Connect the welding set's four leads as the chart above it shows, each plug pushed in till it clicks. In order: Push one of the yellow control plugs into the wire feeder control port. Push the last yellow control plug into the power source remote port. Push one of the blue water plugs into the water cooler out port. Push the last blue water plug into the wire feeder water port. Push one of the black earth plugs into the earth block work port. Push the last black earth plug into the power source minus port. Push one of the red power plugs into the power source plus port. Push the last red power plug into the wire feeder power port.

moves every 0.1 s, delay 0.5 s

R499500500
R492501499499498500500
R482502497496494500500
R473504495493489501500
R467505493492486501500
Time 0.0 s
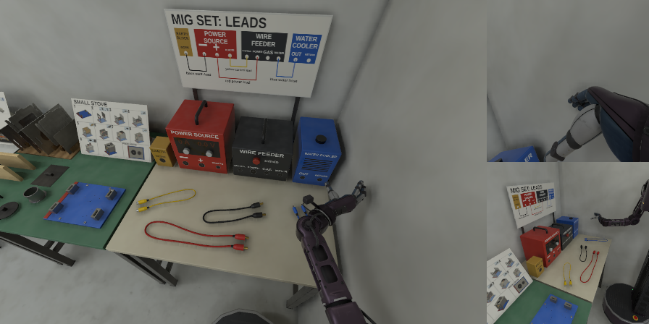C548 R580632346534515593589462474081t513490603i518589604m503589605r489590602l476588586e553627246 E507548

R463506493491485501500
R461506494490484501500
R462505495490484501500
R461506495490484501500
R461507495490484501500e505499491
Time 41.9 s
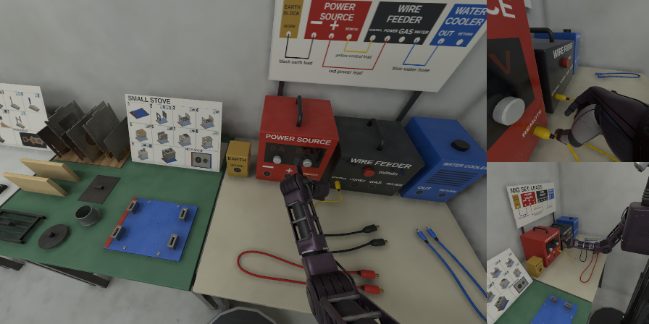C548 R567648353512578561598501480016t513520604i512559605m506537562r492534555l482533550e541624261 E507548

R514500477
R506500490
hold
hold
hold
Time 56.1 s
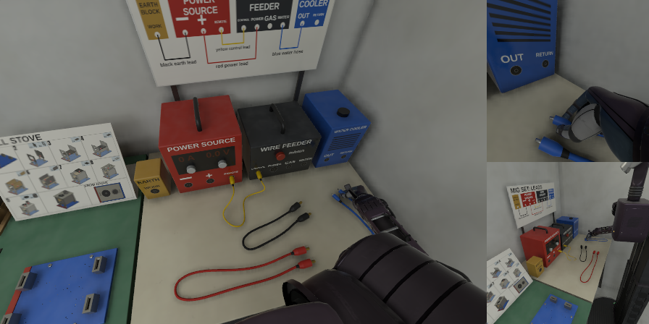C549 R599672356470585544583500556004t514527604i513549605m506537560r492534554l482533549e586607262 E473550

R501499498513500508500t500510497i502491497m500500497r500500498l500500498
R500498498511500507500t500508498i501492498r500500498l500500498
Rm500500498l500501499
Rm500501498r499501499l500501499
Rt500509498i501490497
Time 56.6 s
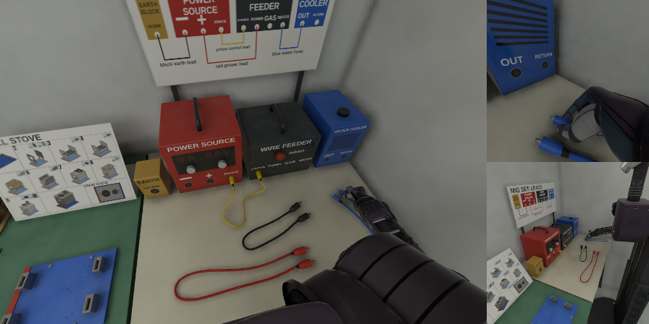C549 R599672355465578551582500557003t514527604i514549605m506537557r492533551l483533546e585607260 E473550

hold
hold
hold
hold
hold
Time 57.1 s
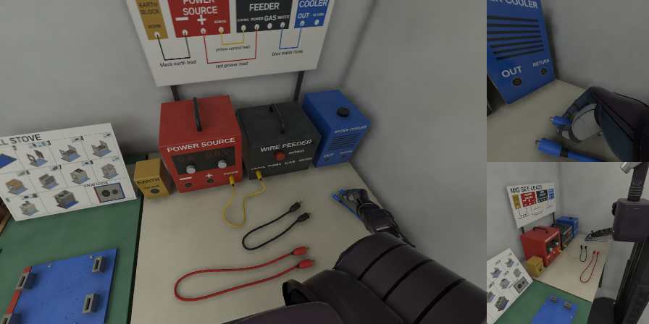C549 R599671355460571558582500557004t513527605i513549606m506537553r492534549l482534544e585608259 E473550

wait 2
R499491500t501511497i502490497r500501499l500501499
R499481501500501500500
R496475506499505499500i502489496r500501499e502499494
R492474512498509499500r500501499e492509498
R490480518497514498500t501512497i501488496e478519507
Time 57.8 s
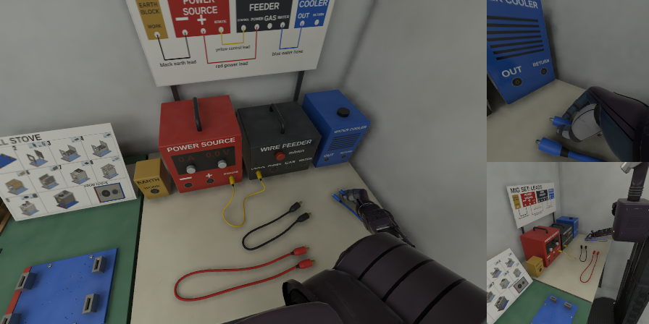C549 R599671355460571558582500557004t513526605i513549606m506538553r491534549l482534544e585608259 E473550

R489490520496517498500t501511497i501489497e468525518
R488495524495518498500t501513496i502487496
R487497528495517498500t501515495i503485494r500501500
R487501531497513498500t501517494i503483493
R488504532498509499500t502518494i503481492
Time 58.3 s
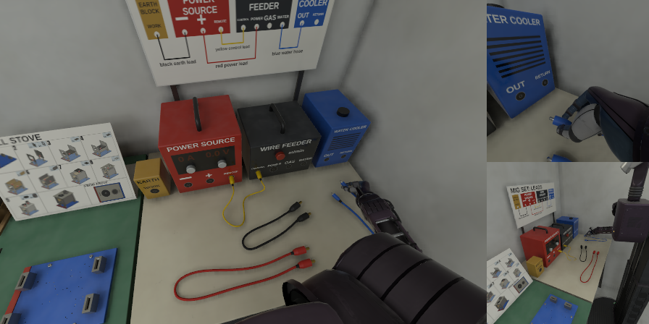C549 R597660360469573561589500546004t513527605i513549606m506538553r492536547l482535543e581611258 E473550

R492505526498506499500t503520492i503480491
R495504518t503521492i503479490
R497501509t503518494i502481492
Rt503516494i501484493
Rt504510497i501490496m500500499
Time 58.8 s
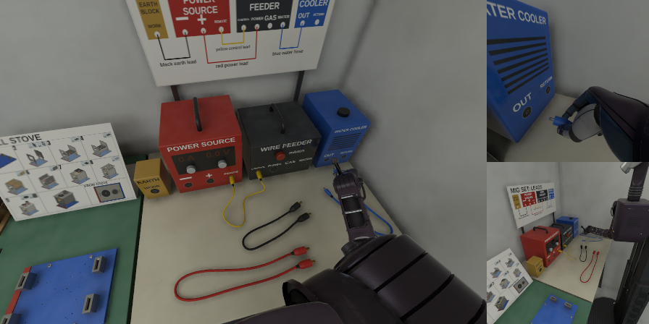C549 R593660374487578561598500521003t512527605i514549606m506538553r492536547l482535543e565619275 E473550

hold
Rt503511497
hold
hold
hold
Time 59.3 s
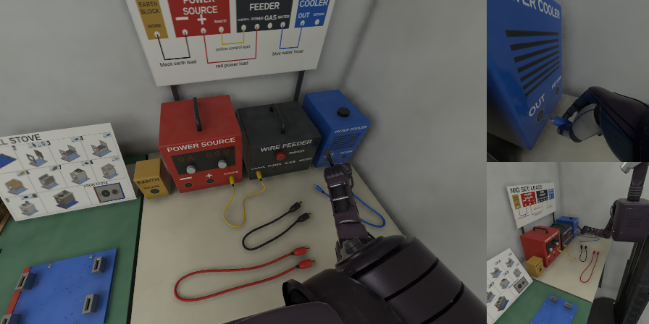C549 R592661379489579561598500518004t512527605i514549606m506538553r492536547l482535543e562618281 E473550

R500500499
hold
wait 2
R499499501497503500500
R498499502494506499500
R498500503492507499500
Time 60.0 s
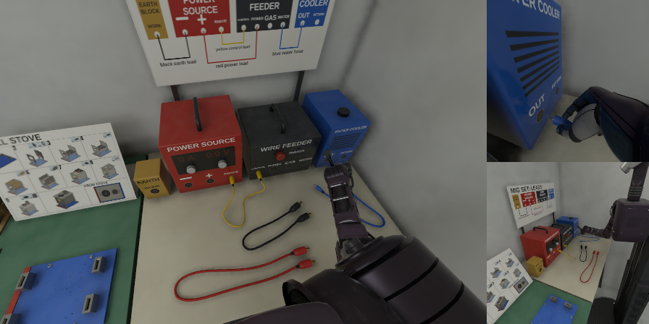C549 R592661379489579561598500518004t513527605i514549606m506538552r492536547l482535543e562618281 E473550

R497501503492506499500
R497499506494504499500
R498498507
R499498504499501500500
R499499501
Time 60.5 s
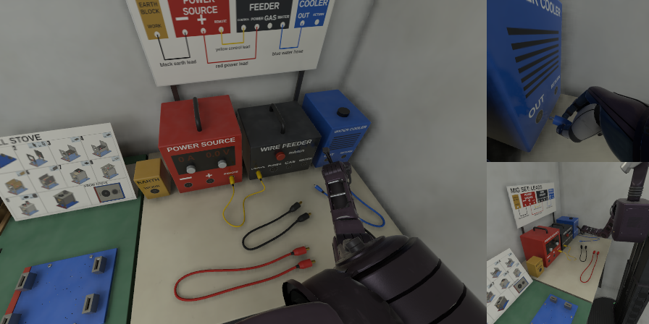C549 R592661380493583555599500512004t513527605i514549606m506538552r492536547l482535543e560617286 E473550

hold
hold
hold
hold
hold
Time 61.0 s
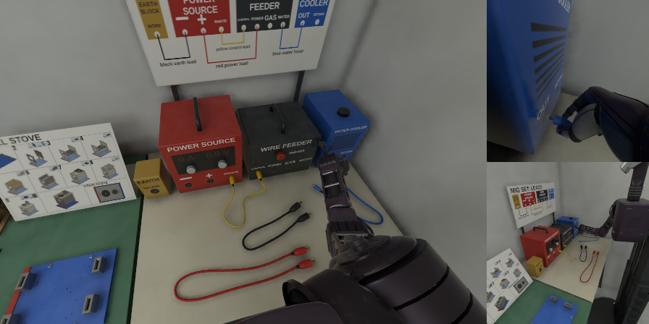C549 R591661382496586551600500508004t513527605i514549606m506538552r492536547l482535543e558616291 E473550

R498499502
R497499505
R497499506
R497500505
R498499504
R498499503i501489496m500500501
R498499502t503514496i501487496
R498499502t504516495i502485495
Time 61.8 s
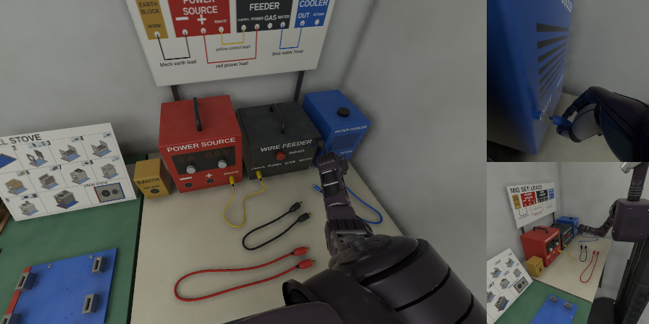C549 R591661384496586551600500508004t513527605i514549606m506538552r492536547l482535543e557615293 E473550

Rt505517494i503483493
Rt505518494i503480492
R499499501501500500500t506522491i504476489
R498498499505500501500t506523490i502475487
R497496498508500502500i499474487
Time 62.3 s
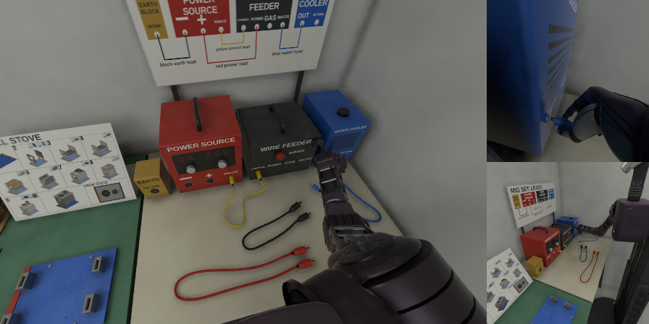C549 R590662385496586551600500508004t511528605i513550606m506538553r492536547l482535543e556614295 E473550

R498497498506500501500t507519492i501478490
Rt506513496i501485495m500500499
R499498501501502501500t506511497i501487496
R498498502500504502500t506513496i502486495
R498499503500504502500
